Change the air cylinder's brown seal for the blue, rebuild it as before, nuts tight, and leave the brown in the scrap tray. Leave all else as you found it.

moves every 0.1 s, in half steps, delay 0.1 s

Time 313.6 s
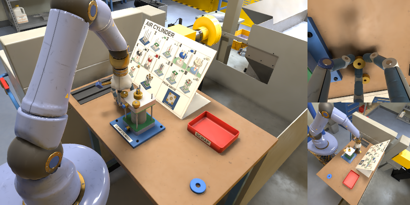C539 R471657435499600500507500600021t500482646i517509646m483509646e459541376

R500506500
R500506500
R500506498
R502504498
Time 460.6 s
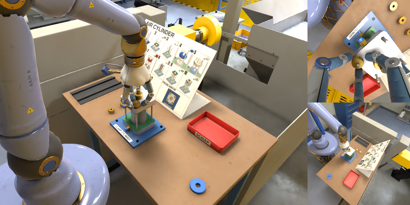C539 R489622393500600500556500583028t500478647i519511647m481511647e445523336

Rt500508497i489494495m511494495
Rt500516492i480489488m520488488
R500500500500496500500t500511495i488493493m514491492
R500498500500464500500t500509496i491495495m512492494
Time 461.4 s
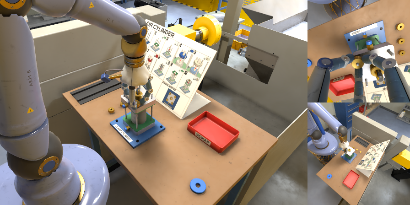C539 R489622393500600500497500600020t500481646i514508645m483510646e445523336

R500498500500414500500t500518491i482489489m521487487
R500496502500446500500t500518491i481489488
Rm521486486
R502498502
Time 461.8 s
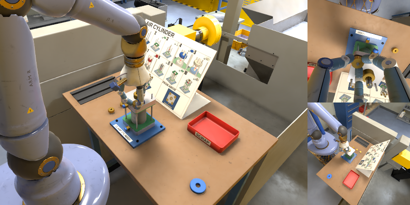C539 R489622393500600500456500590020t500481646i514508645m484510645e445523336

hold
R500500500500500500500
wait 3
Rt500517492i484490490m519487489
Rt500508497i492495496m509494496
Rt500499500i500500501m500500501
Ri501501500m499500500
Rt500499499i501501499m499501499
Rt500499499i502501499m499501499
Rt500497500i503502500m497502500
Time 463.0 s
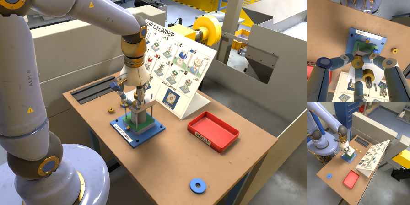C539 R489622393500600500456500590025t500478646i516509645m482511646e445523336

Rt500497500
Ri503502500
R500498500500528500500i503502501
R502498500500566500500i503502501m499500500
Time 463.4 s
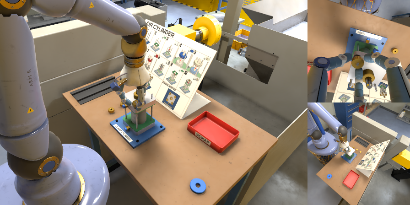C539 R489622393500600500464500593031t500475646i519511645m479512646e445523336

R502498500500586500500t500499500i503502501
R502498500500594500500t500499501m499500501
R500500500500594498500
R500500500500588498500
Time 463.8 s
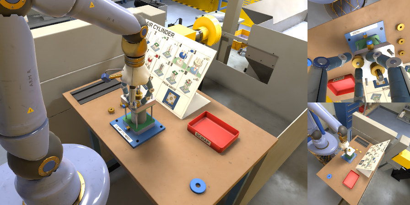C539 R489622393500600500532500595035t500474647i522513646m478513647e445523336

R500500500500560500500
R500500500500526500500
hold
hold
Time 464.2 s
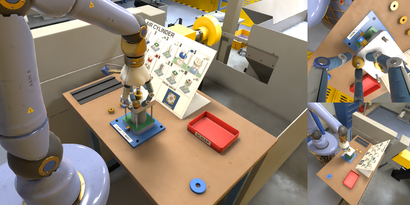C539 R489622393500600500557500582035t500474647i522513646m478513647e444523336

Rt500501500m502499500
Rt500505500i497498501m505497500
Rt500505500m505497500
Rt500505500i496498501
Rt500502499i498499499m503498498
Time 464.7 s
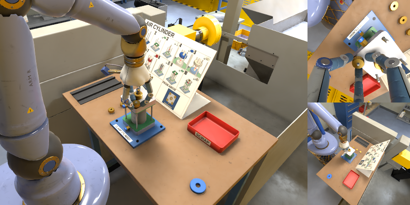C539 R489622393500600500556500583027t500479647i519511647m482510647e444523336

Rt500507496i491495495m511494494
R500500500502498500500t500509496i489493494m513493493
R500498500502472500500t500507497i492495496m511494495
R500498502500436500500t500511495i489494494m515491492
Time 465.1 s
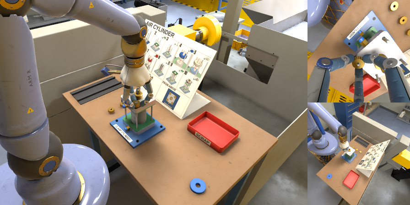C539 R489622393500600500549499587022t500481646i515509645m483510646e444523335

R500498502500414500500t500515493i484491491m520488488
R500498502500406500500t500517491i482490488m523486485
R500498502500406500500t500520489i480488486m525485483
R502498502500410500500t500522488i478488485m527484481
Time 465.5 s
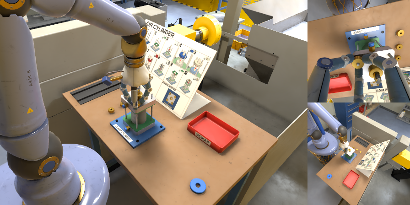C539 R489622393500600500483500599020t500481646i514508644m484509646e445523336

R502498502500438500500t500523487i476487484m528483480
R500498502500474500500i475487483
Ri475488483
Rm526482480
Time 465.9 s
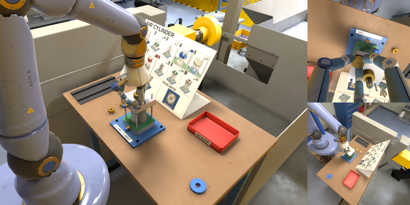C539 R489622393500600500456500590020t500481645i515507644m485510646e445523336

Rt500521489i478489486m524483483
Rt500510496i489495495m512492494
Rt500499500i500500501m501500500
Rt500499500i501500500m499501500
Rt500499499i501501499
Rt500499499i501501499m498501499
Rt500498500i502502500m498501500
Rm498501500
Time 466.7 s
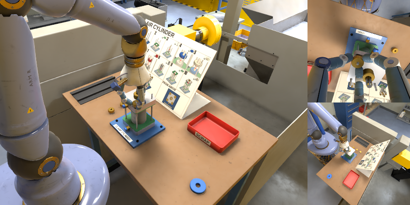C539 R489622393500600500456500590026t500477646i517509644m482511646e445523336

R502498500500502500500t500499500i501501500
R500498500500528500500
R500500500500564500500i501501500m498501500
R500500500500586500500t500499500i503502501m497501500
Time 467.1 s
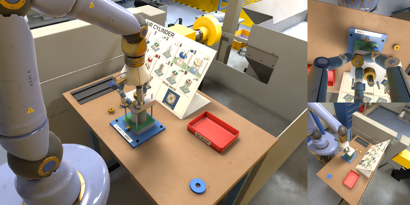C539 R489622393500600500478500598029t500476646i519510645m481512646e445523336

R500500500500594500500t500499501i503503502m497501501
R500500498500594500500t500499501
R500498498500590500500i502502501
R500498500500562500500t500499500m499500500
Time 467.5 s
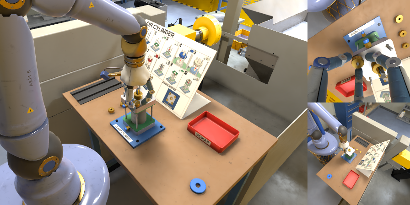C539 R489622393500600500547500588034t500475647i521512646m478513647e444523336

hold
R500500500500504500500
hold
Rt500501500i499500500m501500500
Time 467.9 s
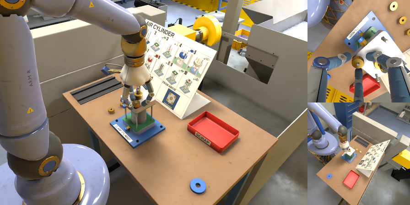C539 R489622393500600500556500583036t500474646i522513646m478513647e444523336

Rt500505500i496498500m504498500
hold
Rt500505500i496497500m504497500
Rt500502499i497498499m503498499
Rt500513494i484490491m517490491
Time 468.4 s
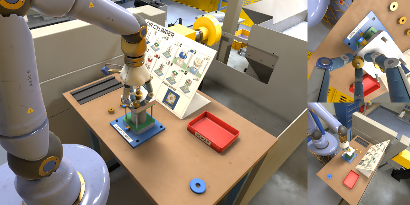C539 R489622393500600500556500583026t500479647i518510646m481511647e444523336

Rt500520489i475486484m526485483
R500500500500472500500t500514493i485491491m518490489
R500498500500434500500t500516492i484490490m520489488
R500498500500414500500t500518491i481488488m523487486
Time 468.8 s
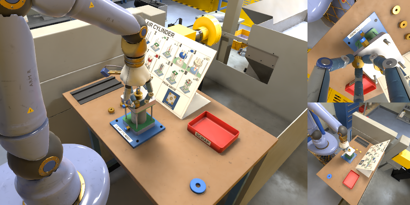C539 R489622393500600500535500594021t500481645i514509644m484509645e445523336

R500498500500406500500t500522489i477486484m526485482
R500498500500408500500t500524486i474484480m529483478
R500498500500410500500t500527484i471482477m531482475
R500498500500438500500m531482476
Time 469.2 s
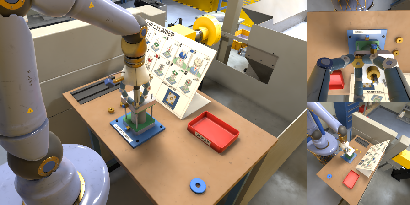C539 R489622393500600500466500594020t500481645i514509644m484509645e444523336

R500498500500476500500t500526485i472482478m530483477
R500498500500494500500t500523487i476484482m527485481
Rt500518491i481487488m521488487
hold
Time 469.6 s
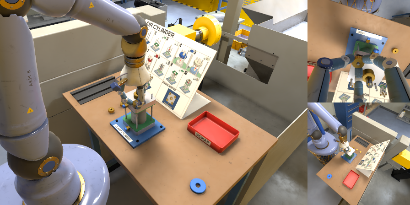C539 R489622393500600500456500590020t500481645i515509645m484509645e444523336

Rt500516492i483488489m519489488
Rt500508497i492494496m509495496
Rt500500499i499500500m501500500
Rt500499500i500501500m499500500
Rt500499499i501501499m499501499
Rt500499499i501501499m499501499
Rt500498500i502501500m498501500
hold
R500500500500502500500i502501500m498501500
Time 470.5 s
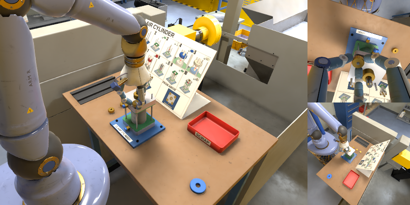C539 R489622393500600500456500590028t500477645i517511645m481511645e444523335

R500500500500528500500t500499501i503501501m498501501
R500500500500564500500t500498501i504501501m498502501
R500500500500586500500m498501501
R500500502500594500500i502501501m498501500
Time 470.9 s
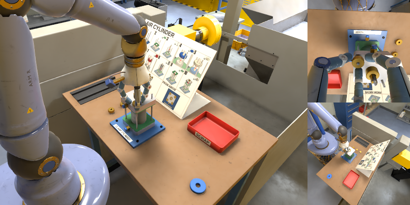C539 R489622393500600500496500600033t500475646i521512646m479512646e444523336

R502500502500594500500t500499500
R502500500500590500500i501501501
R500500498500562500500
R500498498500524500500
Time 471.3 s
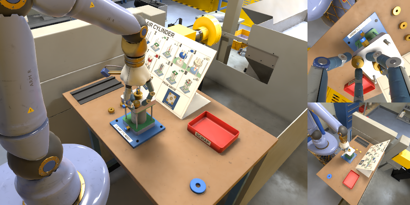C539 R489622393500600500555500584035t500474646i522513647m478513646e445523336

R500498500
hold
R500500500500500500500t500501500i498499499
Rt500505500i495497499m504498500
Ri495497500
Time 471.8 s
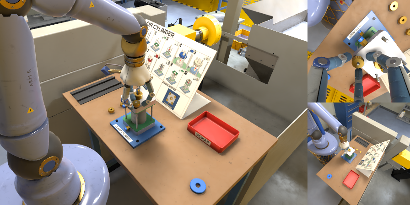C539 R489622393500600500556500583033t500476646i521512646m478512646e445523336

Rt500505500
Rt500501500i499500500m502499500
Rt500510495i487493493m513493494
Rt500520490i476486484m524486485
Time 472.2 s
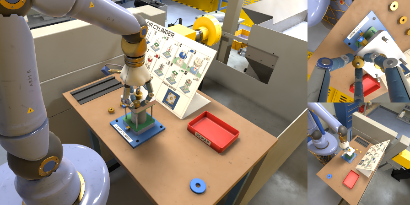C539 R489622393500600500556500583023t500480646i516509646m482510646e445523336

Rt500518491i479488487m522487487
hold
R500498500502472500500i481490489
R500498500500434500500m520488488
R500498500500414500500m521487487
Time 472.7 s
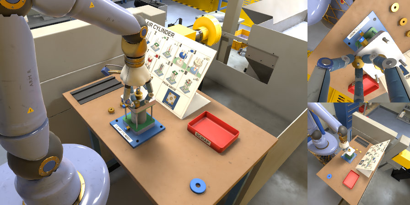C539 R489622393500600500542500591020t500481645i514509645m483510645e445523336

R500498500500406500500t500519490i480487486m523486485
R500498500500406500500t500521488i477485484m526485482
R500498502500412500500t500522488i476485483m527484481
R500498502500438500500
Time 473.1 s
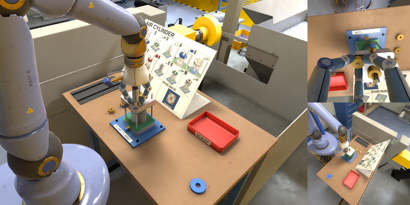C539 R489622393500600500474500597020t500481645i514508645m484509645e445523336

R500498502500474500500i477486483
hold
Ri477486484m525484482
Rt500520489i479487486m523485484
